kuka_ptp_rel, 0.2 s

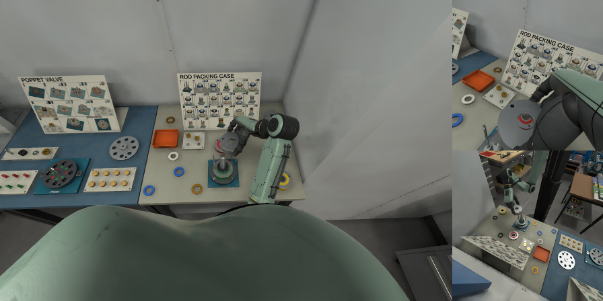R joints -15 13 119 38 -105 -4, 471 269 238, -32 28 -91, 69 73 -2, 61, tips 19 2 149, 19 110 150, 8 55 76, -13 52 68. Torso joints 764. Base. Head 34 58. Camera 88 39 880, 44 30 -85, 56 -83 0

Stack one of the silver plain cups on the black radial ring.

PTP_REL {A1 -1.38, A2 0.83, A3 -1.66, A4 3.84, A5 -3.55, A6 -5.25}
GRIP(45.4)
